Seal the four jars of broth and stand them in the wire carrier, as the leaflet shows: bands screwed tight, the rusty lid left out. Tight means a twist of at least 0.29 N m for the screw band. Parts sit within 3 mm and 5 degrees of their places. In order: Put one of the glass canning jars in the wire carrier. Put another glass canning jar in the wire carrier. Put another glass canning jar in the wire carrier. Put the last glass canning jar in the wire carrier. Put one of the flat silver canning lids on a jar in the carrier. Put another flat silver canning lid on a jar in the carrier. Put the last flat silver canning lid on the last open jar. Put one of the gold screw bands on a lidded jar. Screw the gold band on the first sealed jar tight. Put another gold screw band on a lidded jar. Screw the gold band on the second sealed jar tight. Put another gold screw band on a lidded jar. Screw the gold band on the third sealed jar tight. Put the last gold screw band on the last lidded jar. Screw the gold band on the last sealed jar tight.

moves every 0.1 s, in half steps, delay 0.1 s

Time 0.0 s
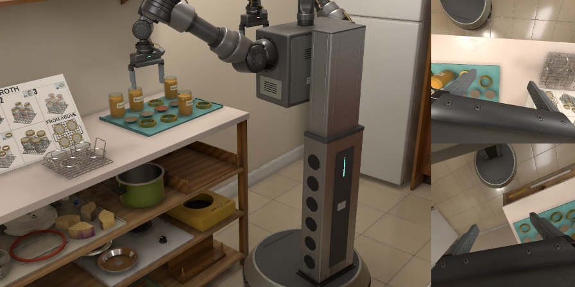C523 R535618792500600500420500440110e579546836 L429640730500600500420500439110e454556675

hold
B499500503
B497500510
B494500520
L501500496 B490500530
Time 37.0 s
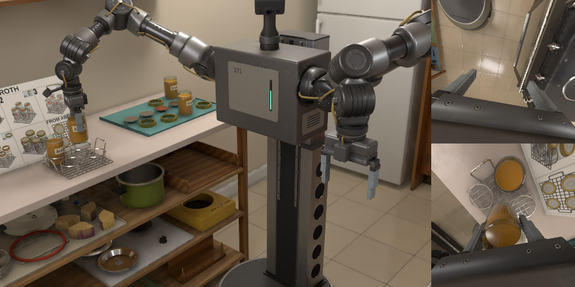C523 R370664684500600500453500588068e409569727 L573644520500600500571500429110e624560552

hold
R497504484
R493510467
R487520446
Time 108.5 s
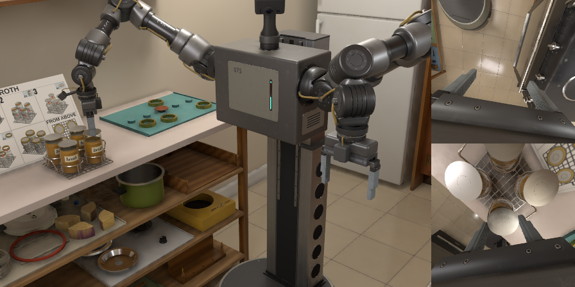C523 R382669683500600501469500595064e412562725 L573644519500600500571500429110e624560552

hold
hold
hold
hold
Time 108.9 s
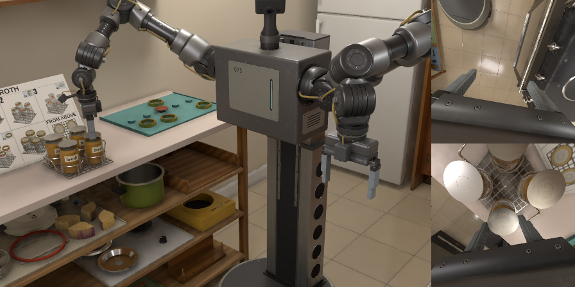C523 R382670683500600500469500595064e411563725 L573644520500600500571500429110e624560552

R500504502502500500512
R500502502
hold
R500498502
R500484502500500500500
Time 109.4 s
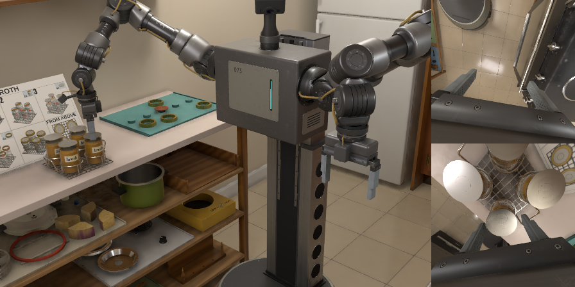C523 R382671683500600500469500595076e411563725 L573644520500600500571500429110e624560552

R501468504
R508468519
R516476540500498500503
R526492568500496500500
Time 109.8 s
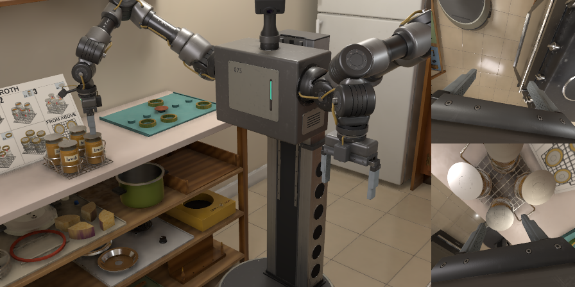C523 R383665685500600500469500595076e414561727 L573644520500600500571500429110e624560552

R533504589500492500506
R539512600500488500500
R544512603502486500503e540510594
R546516603502486500500e543510589
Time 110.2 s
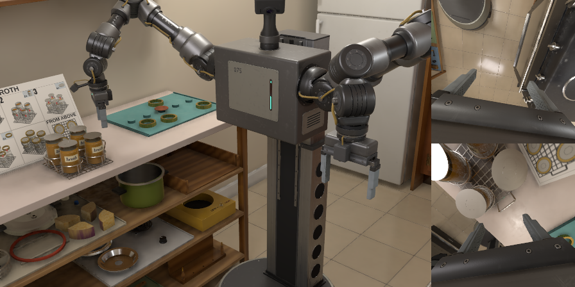C523 R389666703500600499463500593085e419561744 L572644520500600500571500429110e624560552

R546520605502484500503e549512588
R544524603500482500500e552514583
R544528603500482500500e554510573
R543530601502482500500
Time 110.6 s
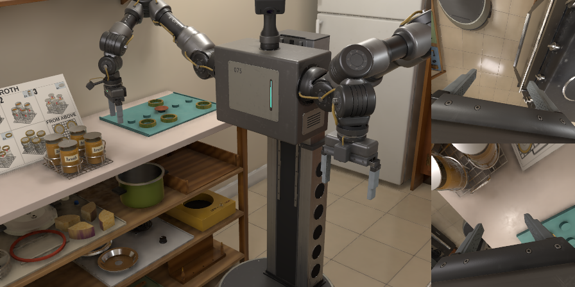C523 R398670723500600499453500588088e429564761 L573644520500600500571500429110e624560552

R541532602502482500500
R541532598502484500500
R543534597502484500500
R545534599502484500500
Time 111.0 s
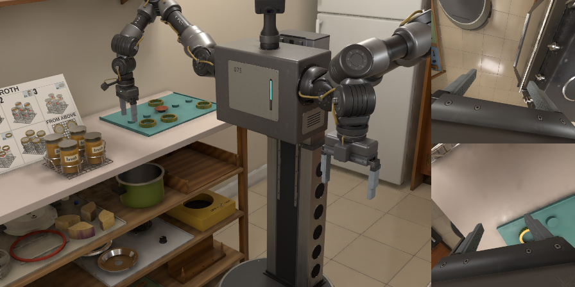C523 R407677743500600500442500582088e439565773 L573644520500600500571500429110e624560552

R543534599500484500500
R540530596500486500500
R536528586500490500500
R528522568502492500500
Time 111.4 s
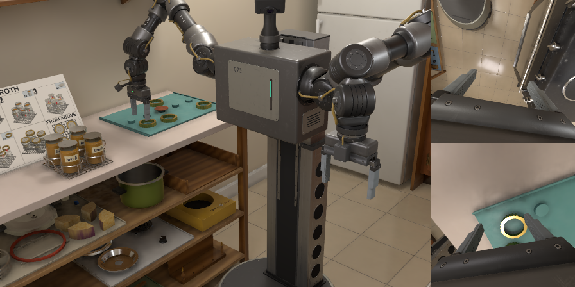C523 R415684762500600500434500575088e449565780 L573644520500600500571500429110e624560552

R519516545
R509508525
hold
R500500500500500500500
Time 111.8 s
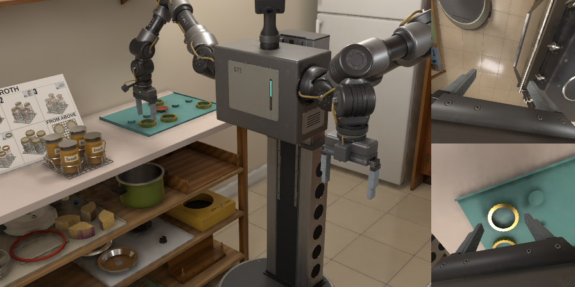C523 R418686771500600500432500573088e453566782 L573644520500600500571500429110e624560552

hold
hold
R500516500
R500532500
R500542502
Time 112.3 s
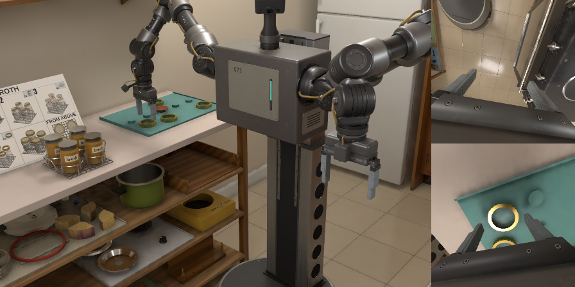C523 R419687770500600500432500573088e452566782 L573644520500600500571500429110e624560552

R498538502
R500524502
hold
R502500500
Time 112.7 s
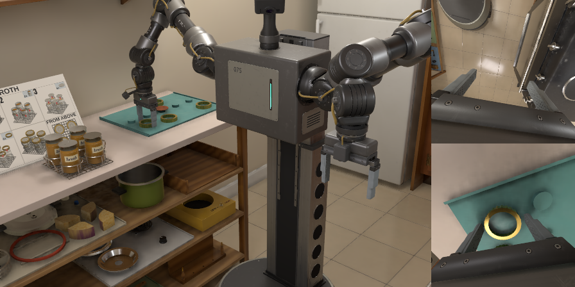C523 R418695771500600500432500573088e449572784 L572644520500600500571500429110e624560552

R502500500500500500471
R500500500
hold
hold
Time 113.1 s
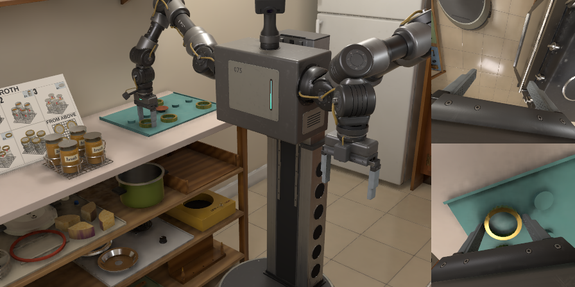C523 R419695771500600500432500573074e449572784 L573644520500600500571500429110e624560552

R500498500
R500486500
R500472500
R500456500
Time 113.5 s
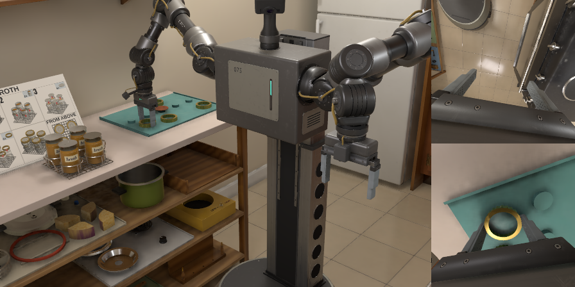C523 R418694771500600500432500573072e449571784 L573644520500600500571500429110e624560552

R502446498
R502452500
R500464500
R500482500
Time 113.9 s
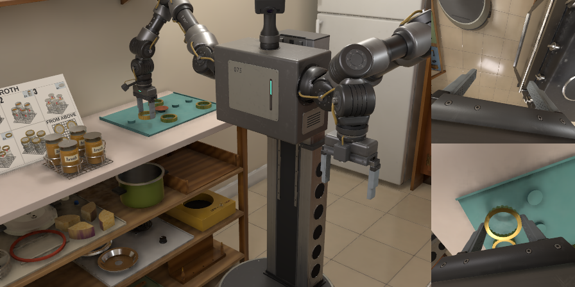C523 R419684771500600500432500573072e454564782 L573644520500600500571500429110e624560552

R500494500
hold
hold
hold
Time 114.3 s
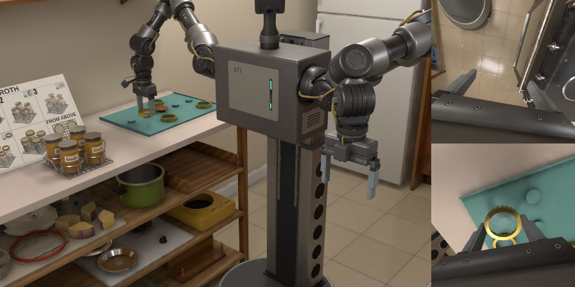C523 R419682771500600500432500573072e455562781 L573644520500600500571500429110e624560552

R487494486500496500500
R472488471500492500500
R451480451500484500500
R435474434500478500500
R427468421500470500500
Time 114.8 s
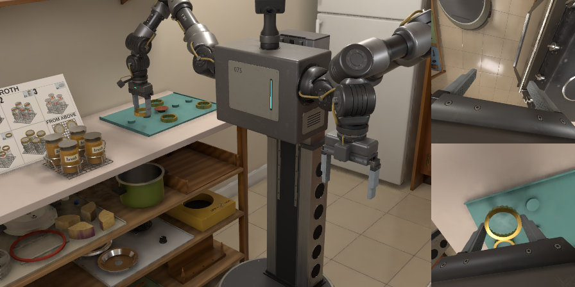C523 R413680765500600500428500569072e451562779 L573644520500600500571500429110e624560552

R424466418500466500500
R423468416500464500500
R421470416500462500500
R421474414500460500500
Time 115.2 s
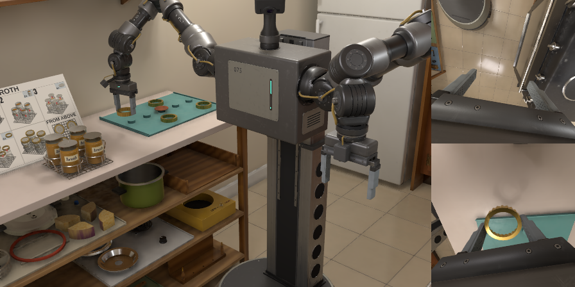C523 R399673750500600500414500552072e440562771 L573644520500600500571500429110e624560552

R419476413498458500500
R421478412498458500500
R419476415498460502500
R419478415500460502500
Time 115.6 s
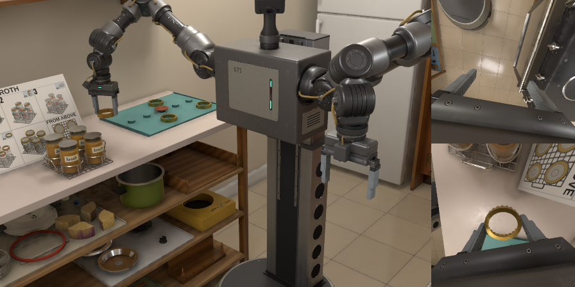C523 R383669732501600500403501525072e427563760 L573644520500600500571500429110e624560552

R419480415500460502500
R419484413498462500500
R421484412498466500500
R423486416498470500500
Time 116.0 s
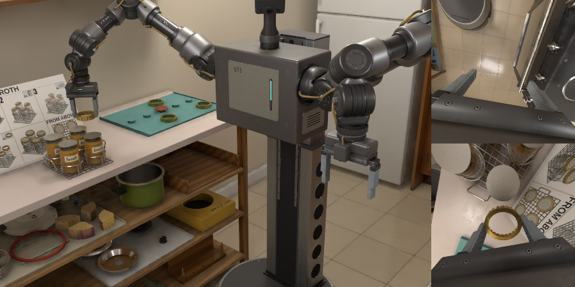C523 R367665715500600500400500498072e416563741 L573644520500600500571500429110e624560552

R429486423500474502500
R443490440500480502500
R461494459498488502500
R480498482498494500500
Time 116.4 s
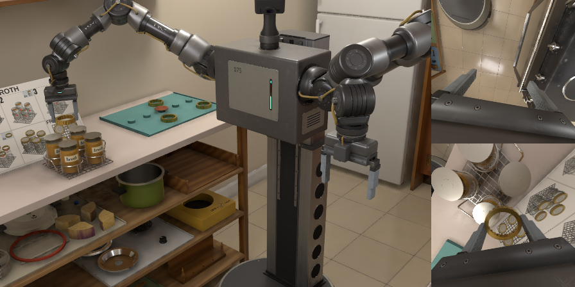C523 R353662700500600501402501480072e409565721 L573644520500600500571500429110e624560552

hold
hold
hold
hold
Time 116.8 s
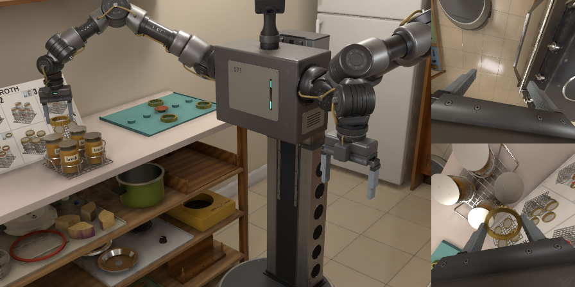C523 R350662697500600500403500477072e408566718 L573644520500600500571500429110e624560552

R498502488
R495504475
R491508457
R489512445
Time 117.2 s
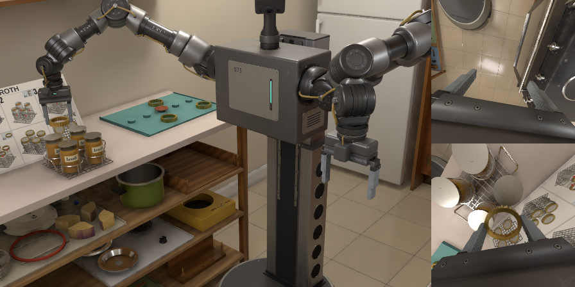C523 R350662695500600500403500477072e408567716 L573644520500600500571500429110e624560552

R489514439
R490516443
R492518461
R496520478
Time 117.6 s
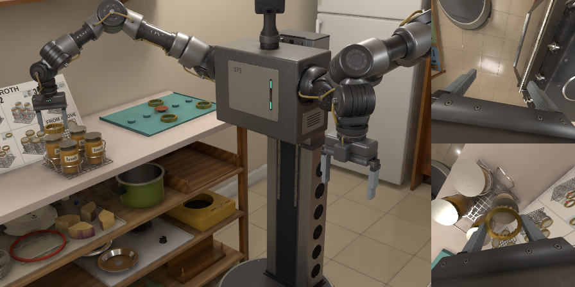C523 R347665684501600500403501477072e406570707 L573644520500600500571500429110e624560552

R498514492
hold
hold
hold
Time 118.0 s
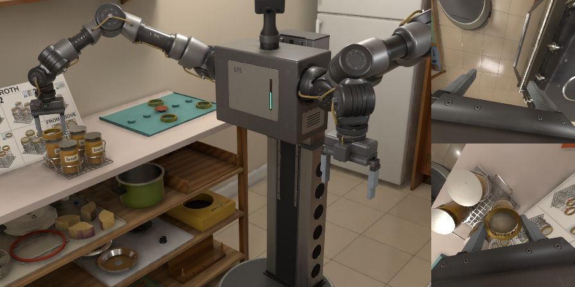C523 R347668681500600500403500477072e405573705 L572644520500600500571500429110e624560552

hold
hold
R500512500
R500522500
R500520500
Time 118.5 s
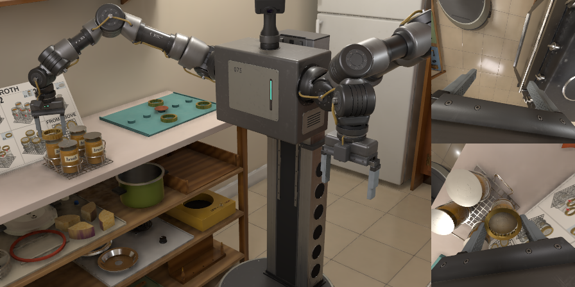C523 R347669681500600500403500477072e405573705 L573644520500600500571500429110e624560552

hold
hold
hold
R500500502
R500492502
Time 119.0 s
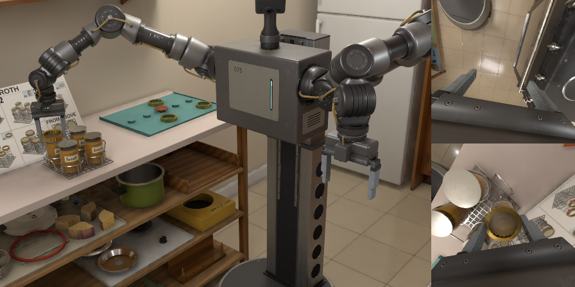C523 R347670681500600500403500477071e404574704 L573644520500600500571500429110e624560552

R500484502
R502482500
R502488500496500501500
R500496500492500500500
